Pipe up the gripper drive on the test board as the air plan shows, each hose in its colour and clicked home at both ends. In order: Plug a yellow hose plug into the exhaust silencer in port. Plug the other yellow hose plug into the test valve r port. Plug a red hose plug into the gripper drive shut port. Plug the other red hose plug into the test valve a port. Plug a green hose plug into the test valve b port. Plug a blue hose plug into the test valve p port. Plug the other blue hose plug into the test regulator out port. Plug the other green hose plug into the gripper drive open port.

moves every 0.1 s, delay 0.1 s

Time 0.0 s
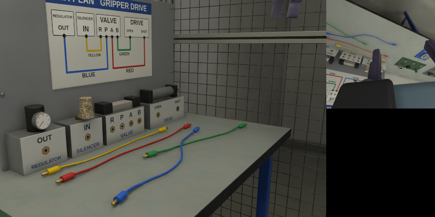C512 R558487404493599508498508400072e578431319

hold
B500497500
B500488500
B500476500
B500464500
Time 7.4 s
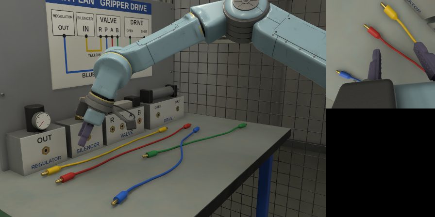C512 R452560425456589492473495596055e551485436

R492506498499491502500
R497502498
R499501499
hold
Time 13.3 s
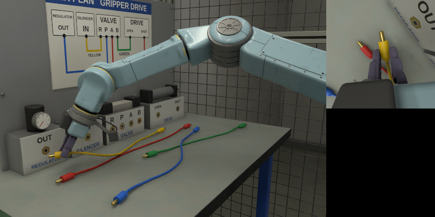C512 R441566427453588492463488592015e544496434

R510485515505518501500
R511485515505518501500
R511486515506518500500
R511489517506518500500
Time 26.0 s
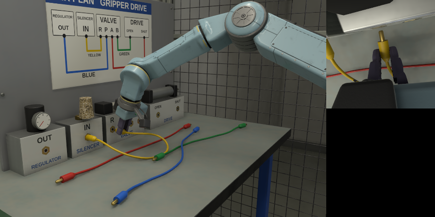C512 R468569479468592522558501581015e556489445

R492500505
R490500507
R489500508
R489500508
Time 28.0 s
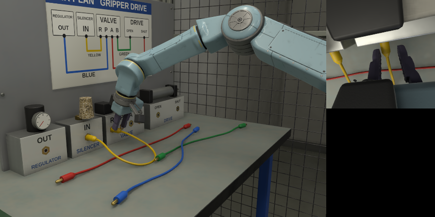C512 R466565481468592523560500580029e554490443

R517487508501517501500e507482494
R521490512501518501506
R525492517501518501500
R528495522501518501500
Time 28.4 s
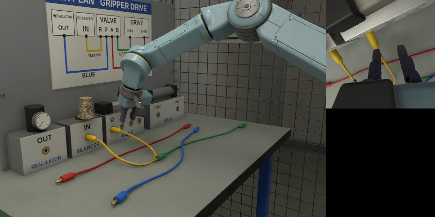C512 R472560484473591531577501563029e557482441

R531497524501518501500
R533500527502518501500
R534502529502518501500
R535503530502518501500
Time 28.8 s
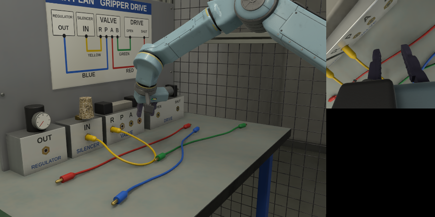C512 R485558494481590539592502540035e562477441

R536505532502518500500
R535507532502517500500e508504510
R534509532501517500500
R534510531501518500500
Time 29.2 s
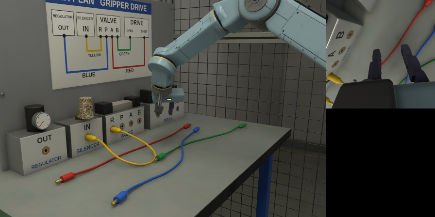C512 R501560508492589546599502515035e565477443

R530511529502518500500
R527512527502518500500
R523513524502517500500
R518511519502514500500
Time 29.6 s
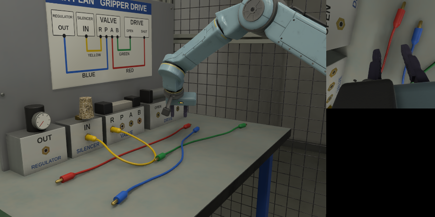C512 R514565521504588548599502488035e566482448

R511508512502510500500
R506504506501506500500
hold
hold
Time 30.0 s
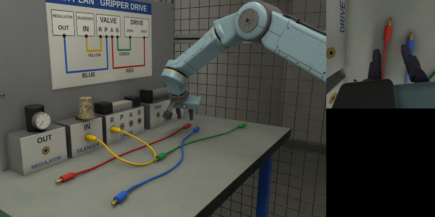C512 R520569527512587549596503472035e564486450

hold
R501505505
R503511510
R504518513500501500500
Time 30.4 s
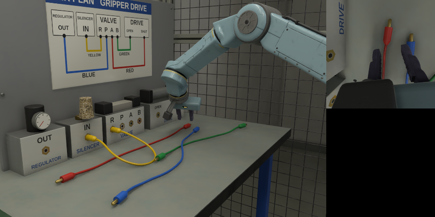C512 R520570528512587548596503472035e564487450

R504520513
R503517511
R502513507500500500466
R502507503
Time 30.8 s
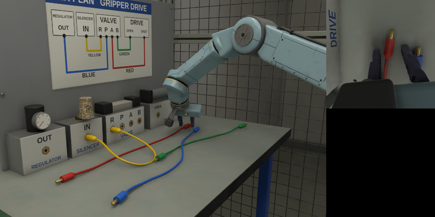C512 R522578533513587548596502471034e564495454

R502502500
hold
hold
R500500500
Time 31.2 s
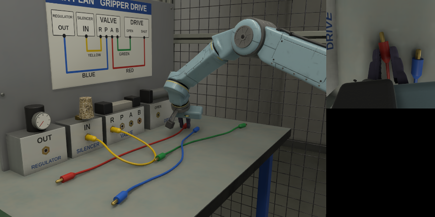C512 R522579534513587548596502471016e564496455

hold
R500499500
R500493500500499500500
R500486501500497499500
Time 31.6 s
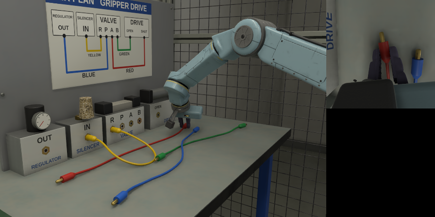C512 R522579534513587548596502471015e564496455

R501480502499492498500
R501478503499487497500
R503477505499484496500e516486503
R503478506499482495500e517488504
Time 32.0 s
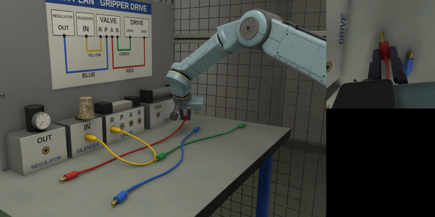C512 R523570535509587549599499485015e567491454

R504480507499482495500e516489504
R504481507500483496500
R504483509501482496500
R505485510501482495500
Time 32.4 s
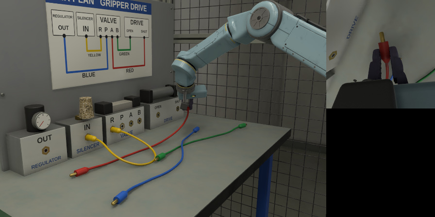C512 R524561538502587550599492512015e574486456

R504488510501483495500
R504489510501483496500
R504491511501482496500
R504493511502482496500
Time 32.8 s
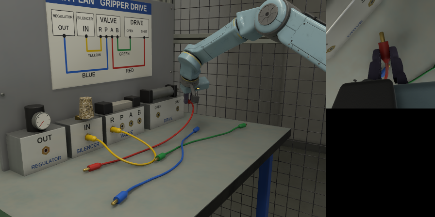C512 R526556542494586551592484537015e580484458

R503495512502482496500
R501496511502482496500
R500499511503483496500
R498500512504483497500
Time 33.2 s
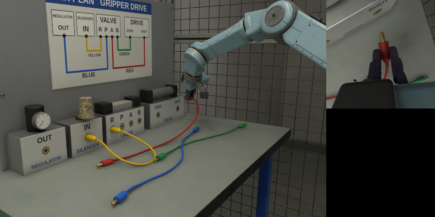C512 R527554548485585551575476562015e586486462

R496501511503483497500
R496503510503484497500
R496503508503488499500
R497503505502492500500
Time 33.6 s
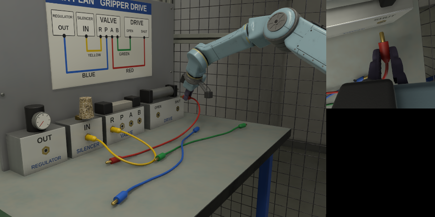C512 R526555552477583551559471575015e589490465

R498501502
R499500500500499499500
hold
R500500500500500500500
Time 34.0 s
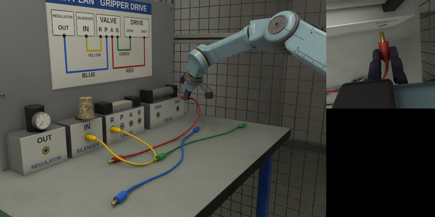C512 R525555553475583550555469577015e589492466

R501501501
R502507502
R503515504
R504523507
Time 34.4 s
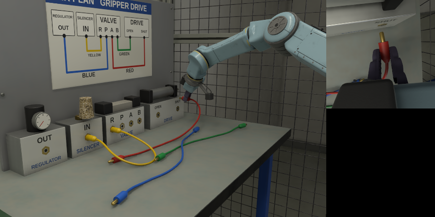C512 R526557553475583550555470577015e589493467

R504527509500500499500e500522509
R501525509
R498518510
R495508508
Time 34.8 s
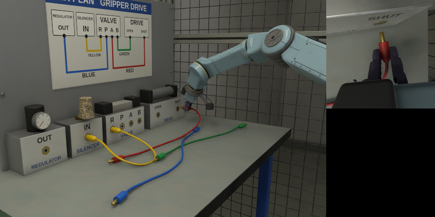C512 R527568557476583550555469578015e589501470

R493503506
R492500505
R493500505
R492500506
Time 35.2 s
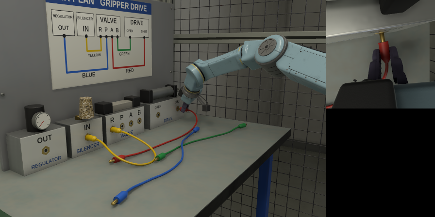C512 R524569560476583550555469577015e585508471

R490500507
R489500508
R489500508
R489501508
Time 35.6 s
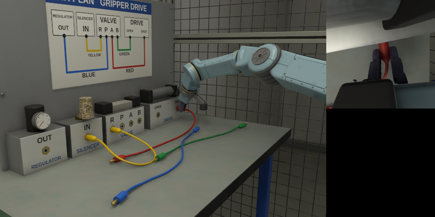C512 R521569561477584550555469577015e580514470

R494500505
R497500503
R500500500
R501500500
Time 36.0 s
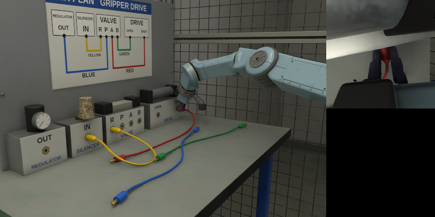C512 R521569562477584550555469577015e579516470

hold
hold
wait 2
R501500499500500500513
hold
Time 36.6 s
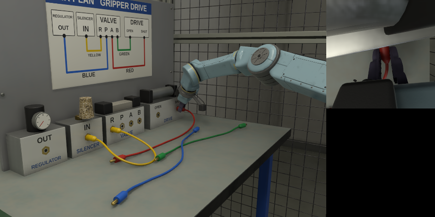C512 R521570562476583550555469577015e580514470

hold
hold
R500496498
R502491493
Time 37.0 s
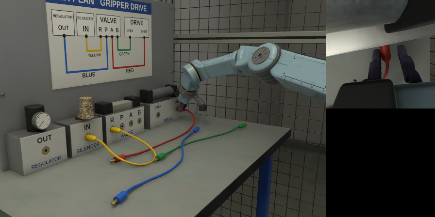C512 R521570561476583550555469577029e581513470

R502487489499497500500
R501487487498490501500
R499489484497485501500
R498490480496483501500
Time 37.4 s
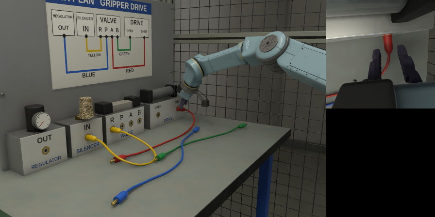C512 R522564557471584546548471583029e586505470

R495491474496481501500
R494492470496481500500
R492494467496482500500
R490495464495481500500
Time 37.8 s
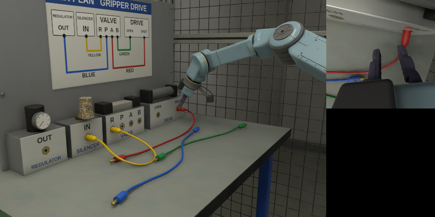C512 R519560545460586532524476594029e594499471

R490497462495481500500e514494501
R489498459496482499500e512494500
R488499457496482499500
R487500456496481499500
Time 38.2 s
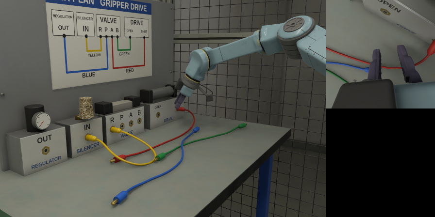C512 R515559528454588515497481598029e600495471

R487502456496482499500
R487504455496482498500
R487505455496482498500
R487505456496482498500
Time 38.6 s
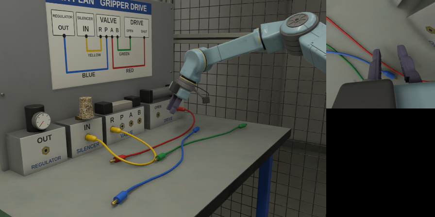C512 R509560508454589498470487594029e601492470

R487506458496482497500
R487507458497481497500e489506500
R488508461497482497500
R489509464497482497500
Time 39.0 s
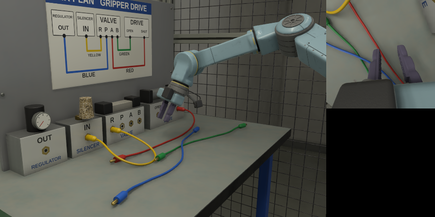C512 R504563490461590482444493583028e597493469

R490509467497482497500
R491510471497482497500
R494509479498486498500
R496507486499490498500
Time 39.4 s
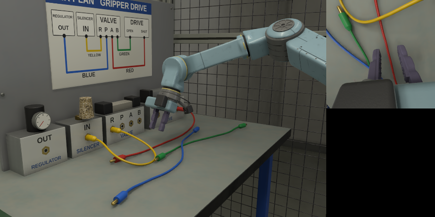C512 R499567476471591469424499565029e590497468

R498503492499494499500
hold
R500501500
hold
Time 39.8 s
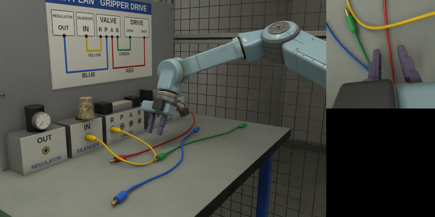C512 R499568473475591466420500560029e587498468

hold
R497506496
R493512492
R492518491
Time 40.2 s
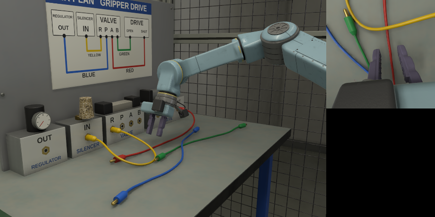C512 R498570472475591466420500560029e586499468

R494519492
R495518493
R495515495501500500478
R493509501
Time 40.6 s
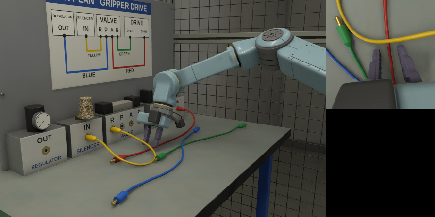C512 R495578469475591466420500560028e583503468

R492503505500500500500
R495500504
R499500502500501500500
R504500506500503500500e506502503
